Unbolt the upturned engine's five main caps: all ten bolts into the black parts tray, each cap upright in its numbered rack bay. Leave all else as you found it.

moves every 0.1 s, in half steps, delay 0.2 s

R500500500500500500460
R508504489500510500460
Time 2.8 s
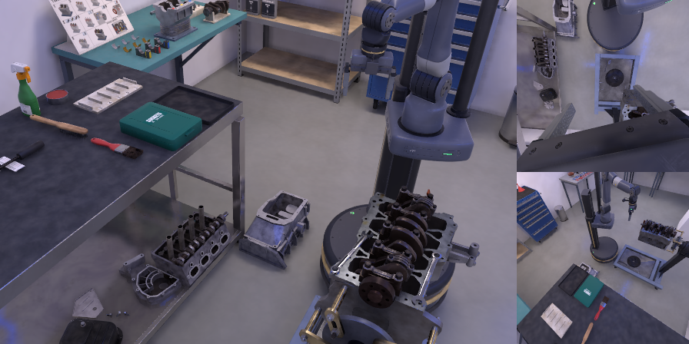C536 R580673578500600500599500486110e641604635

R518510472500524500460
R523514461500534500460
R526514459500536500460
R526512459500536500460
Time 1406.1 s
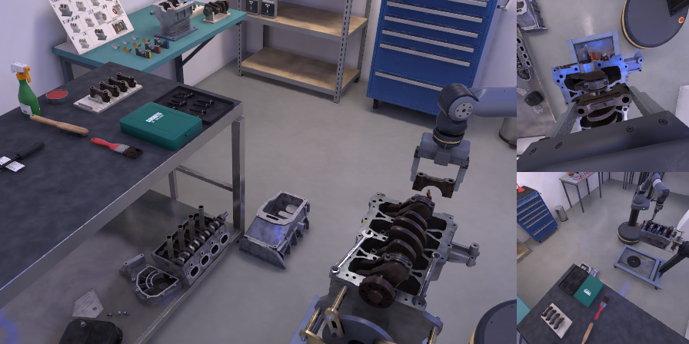C536 R614695503500600500593500464095e698631511

B501478503
B502464507
B502452509
B503444510
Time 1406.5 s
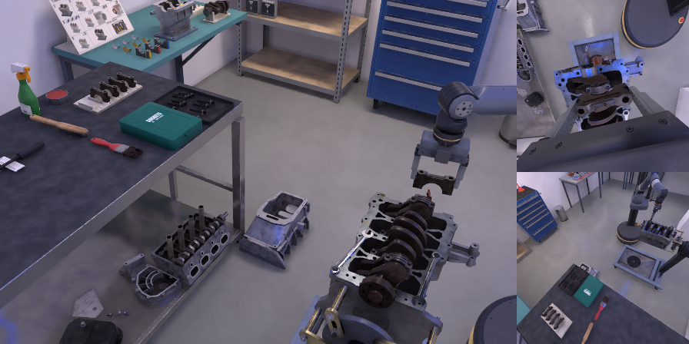C536 R616695509500600500594500465095e700631519

B503441511
B503442511
B502447510
B502455509
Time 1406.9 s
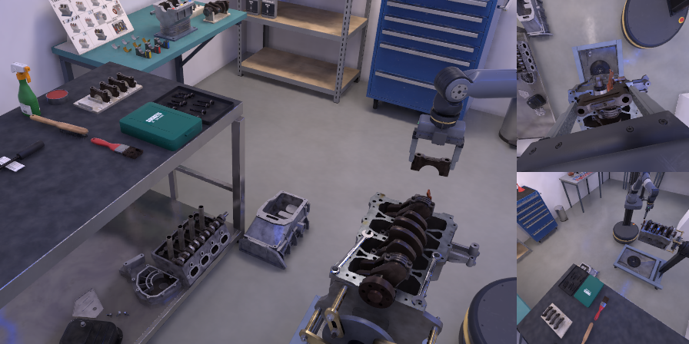C536 R619695529500600500595500468095e703631541

B502465507
B501479504
hold
B501497500
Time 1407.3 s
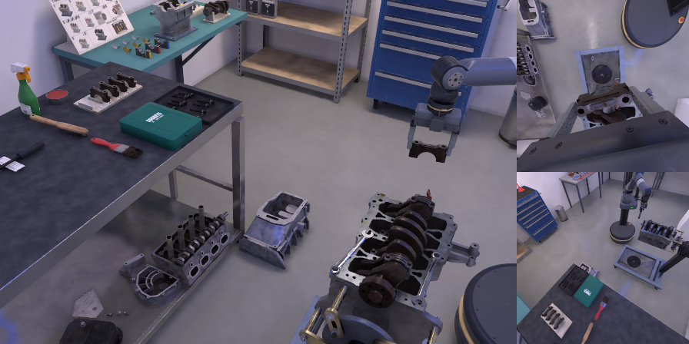C536 R620695542500600500595500470095e704631555

B503494501
B505490502
B506486503
B507482503
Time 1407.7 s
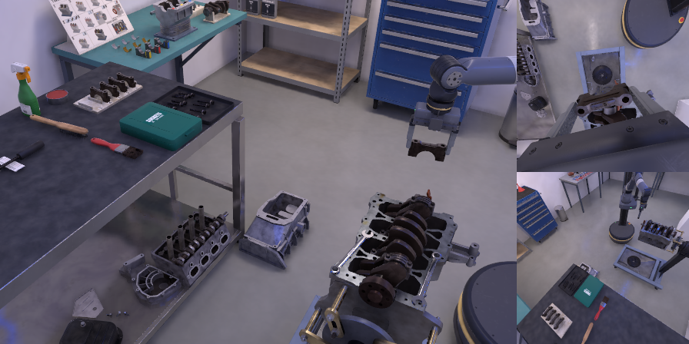C536 R620695543500600500596500471095e703631557

B509479504
B510476505
B512472506
B514468506
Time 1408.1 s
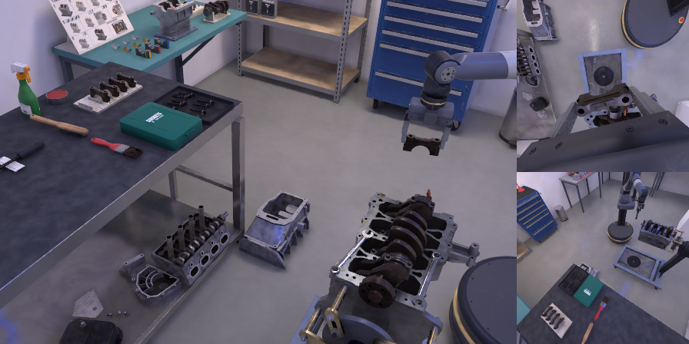C536 R617695550500600500596500472095e701631565

B515464507
B516461508
B518458508
B519456509
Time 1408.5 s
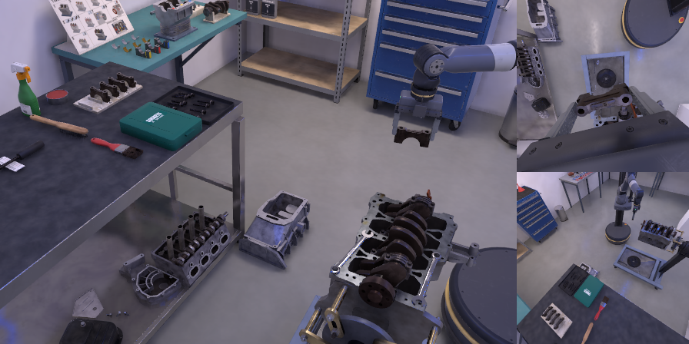C536 R613695563500600500597500474095e696631579

B520453510
B521450510
B523447510
B523445510
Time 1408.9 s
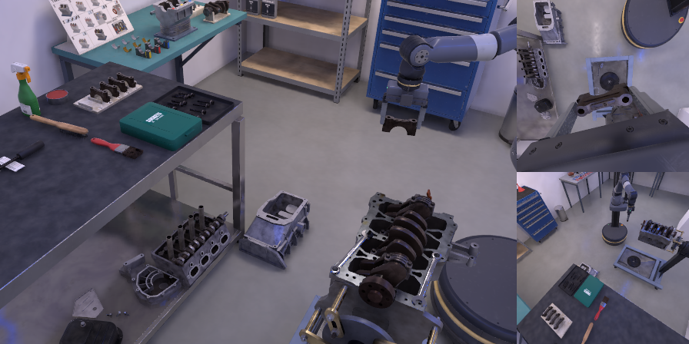C536 R606695581500600500597500477095e689631598

B525442511
B526440512
B527439513
B526438513
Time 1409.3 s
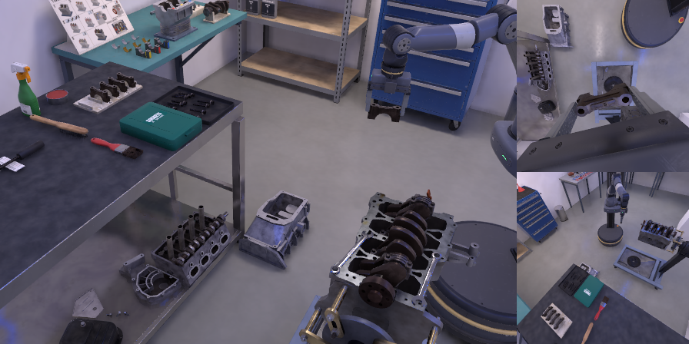C536 R597695601500600500598500480095e680631620

B528435513
B528434513
B529433513
B529432513
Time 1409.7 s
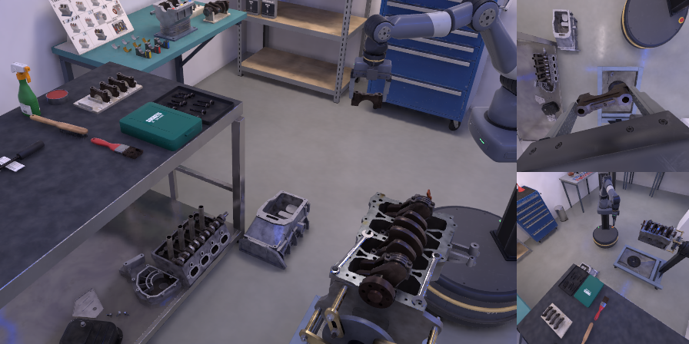C536 R588695620500600500599500484095e668631645

B530430514
B530430514
B530430514
B530430514
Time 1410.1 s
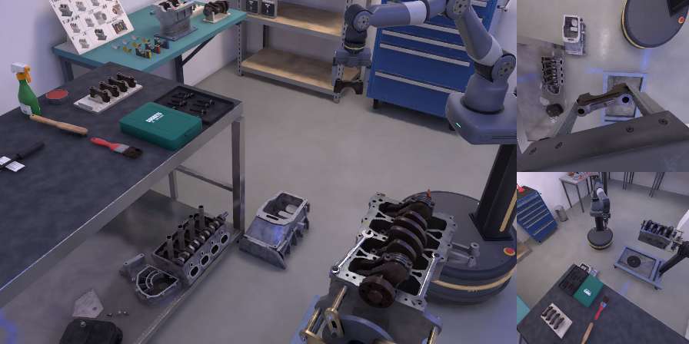C536 R576695643500600500599500488095e655631671

B530431514
B530431514
B530431514
B530431513
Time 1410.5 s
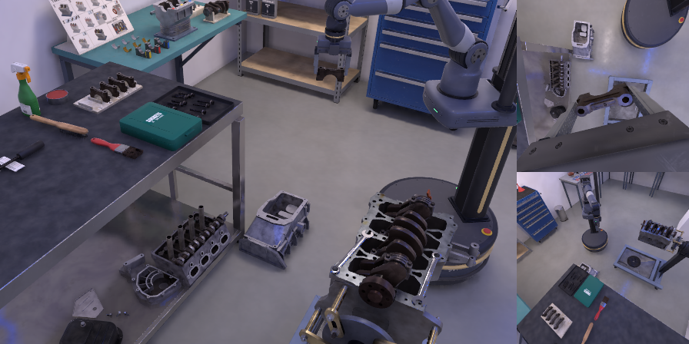C536 R563695666500600500600500492095e641631697

B529432513
B529432514
B529434513
B528436512
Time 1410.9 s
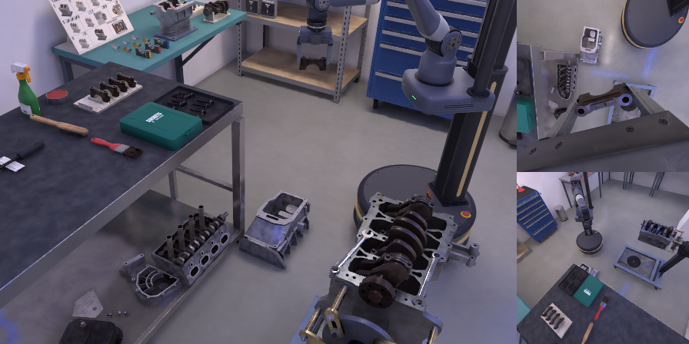C536 R549695687500600500600500496095e626631722

B527437512
B526438513
B525441512
B524443511
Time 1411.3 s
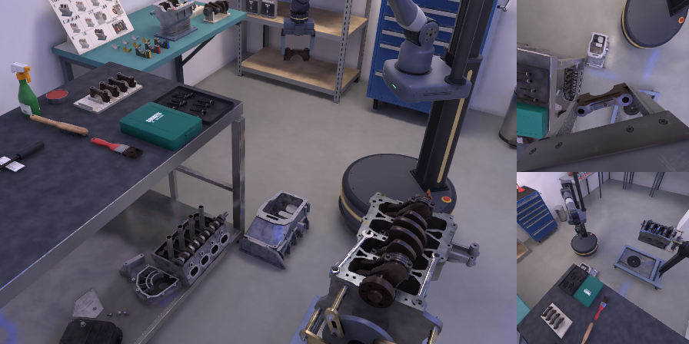C536 R535695707500600500600500500095e611631744

B524445511
B522448511
B521451510
B520453509
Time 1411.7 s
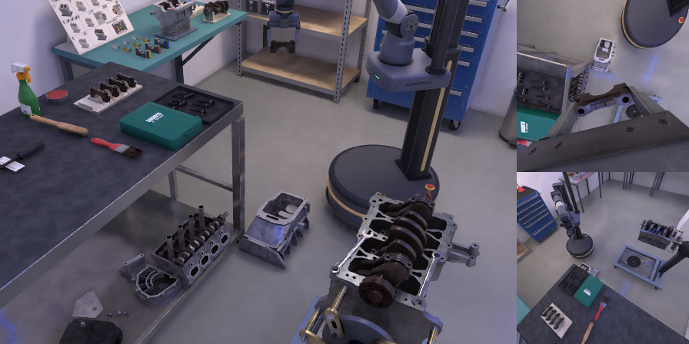C536 R523695723500600500600500503095e598631763

B519456508
B517459508
B516462508
B515466507
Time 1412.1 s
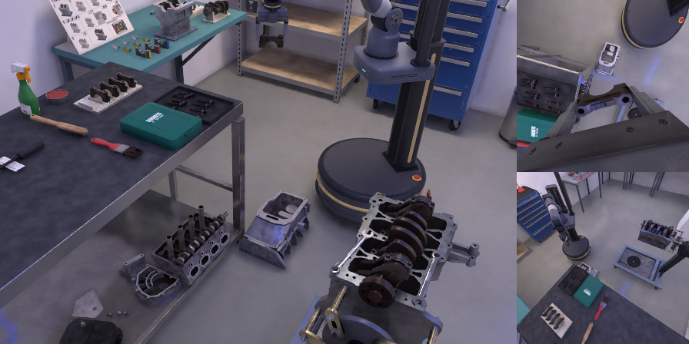C536 R513695736500600500600500506095e586631779

B513469506
B512472505
B510476505
B509479504
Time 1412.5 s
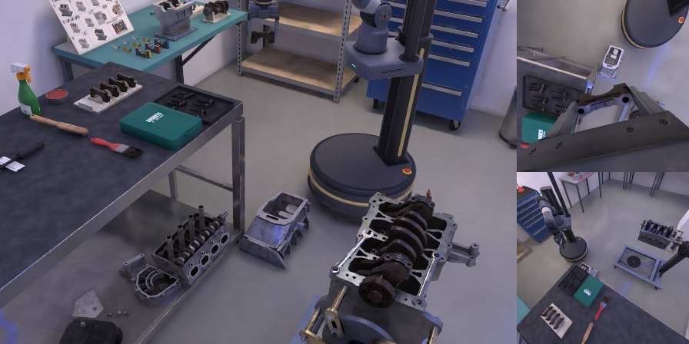C536 R505695746500600500600500508095e578631789

B507483503
B506487503
B504491502
B502494501
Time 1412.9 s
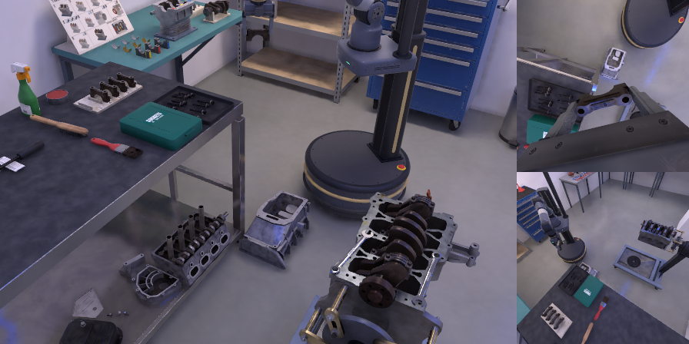C536 R501695751500600500600500509095e573631795

B501497501
B504495501
B509489503
B516481505
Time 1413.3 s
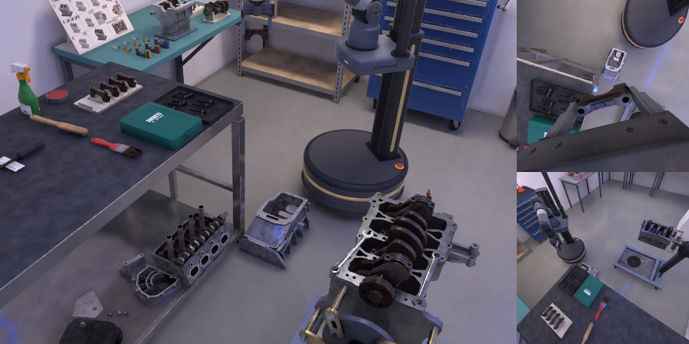C536 R499695752500600500600500509095e571631796

B522473507
B528466508
B533460510
B536456511
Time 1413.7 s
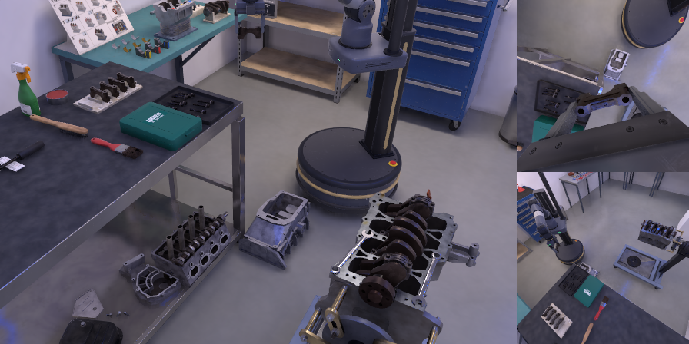C536 R487695758500600500599500511095e560631803

B540452512
B542448513
B544447513
B544447513
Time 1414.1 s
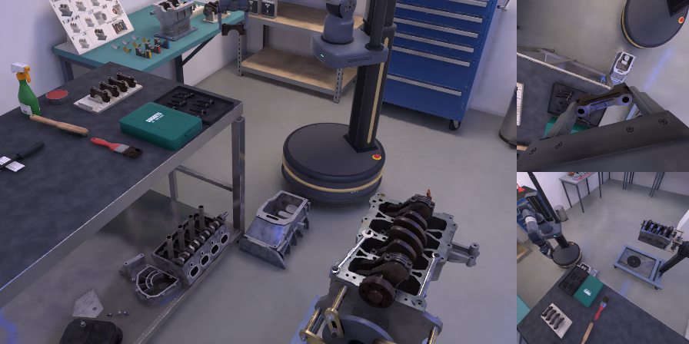C536 R470695766500600500599500515095e540631815

B543448513
B541450513
B539453512
B535457510
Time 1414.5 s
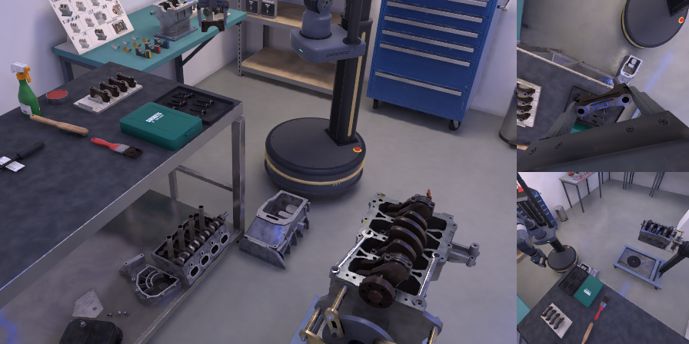C536 R447695777500600500598500519095e516631827

B530463509
B525469508
B520476506
B513484504
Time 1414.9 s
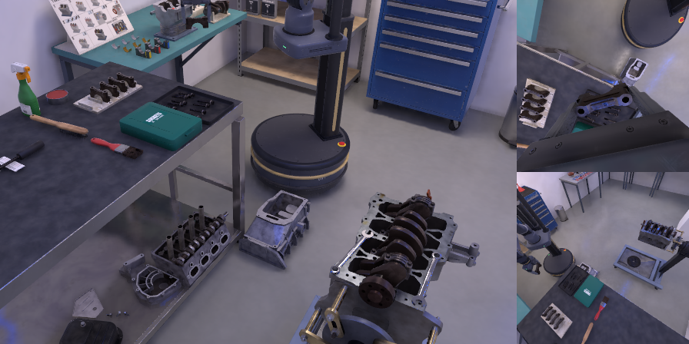C536 R433695783500600500598500521095e499631835

B506492502
hold
hold
hold
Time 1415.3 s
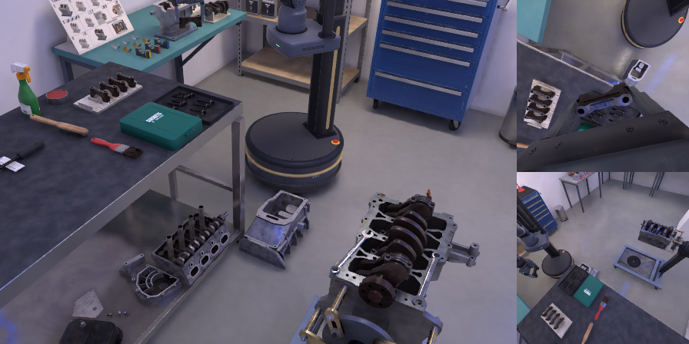C536 R429695784500600500598500522095e495631838

hold
hold
hold
B501500500
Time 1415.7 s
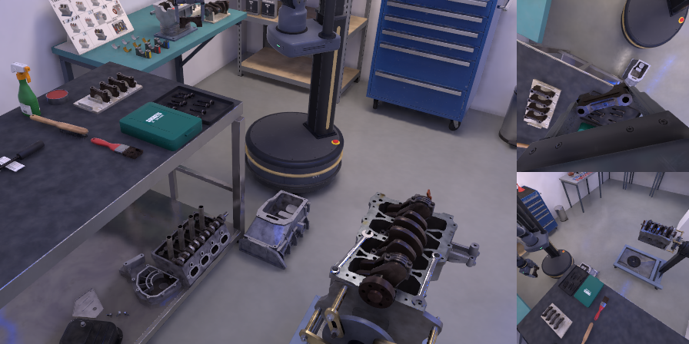C536 R429695784500600500598500522095e494631838

B508496502
B519491504
B532486507
B543481509
B549477511
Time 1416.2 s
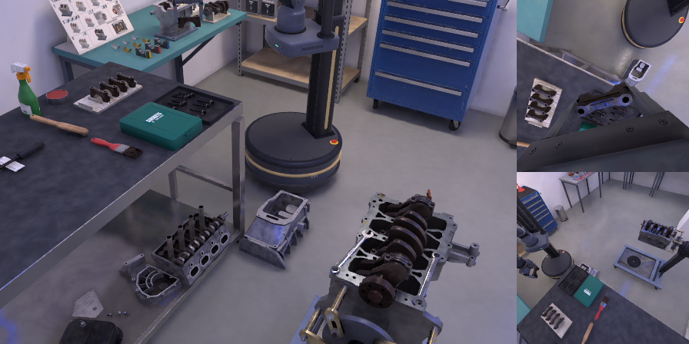C536 R424695783500600500597500523095e487631837

B554475512
B556475512
B554476511
B549478510
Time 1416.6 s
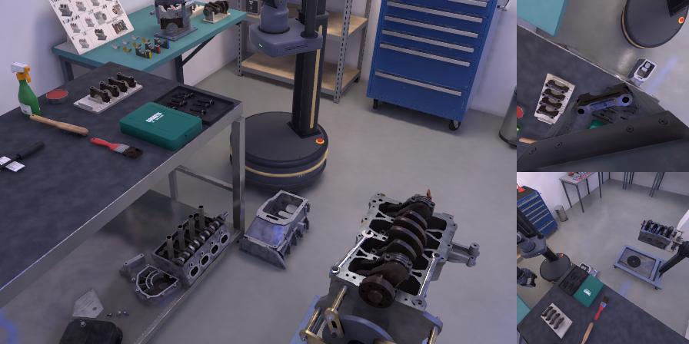C536 R403695779500600500597500526095e463631835

B541482509
B529487506
B516493504
B507497502
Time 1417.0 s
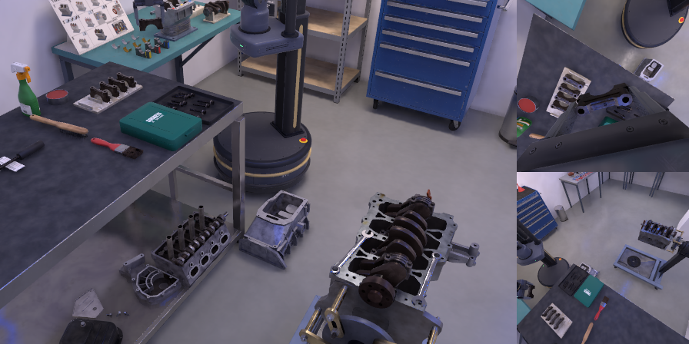C536 R383695774500600500596500529095e446631832

B511500502
B523501504
B536502507
B547503509
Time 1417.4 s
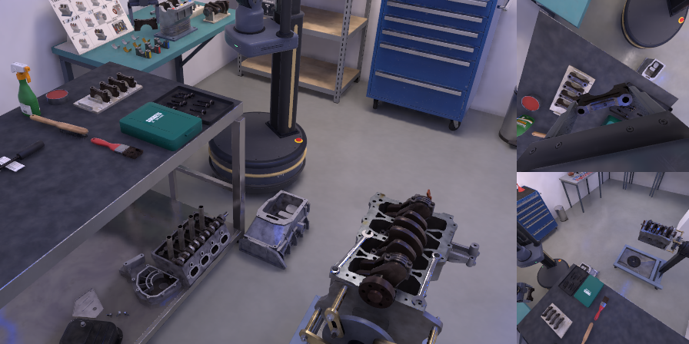C536 R381694772499600500596501530095e440631829

B555503511
B560503512
B562504512
B562504512
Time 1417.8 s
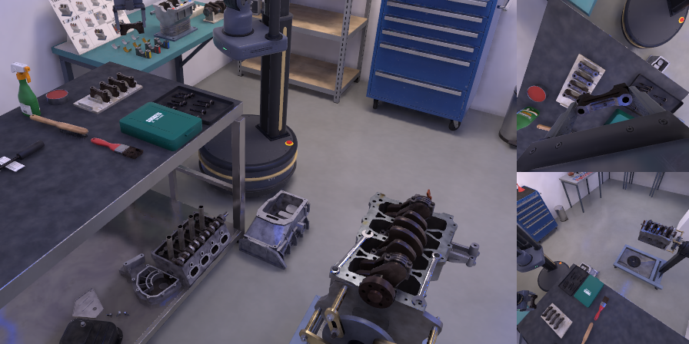C536 R363695755500600500594500533095e422631815

B559504511
B552503510
B544502509
B532501507
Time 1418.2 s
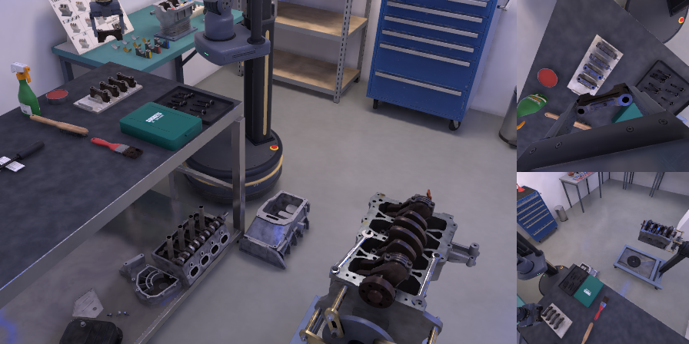C536 R346695737500600500593500536095e404631799

B519501504
hold
hold
hold
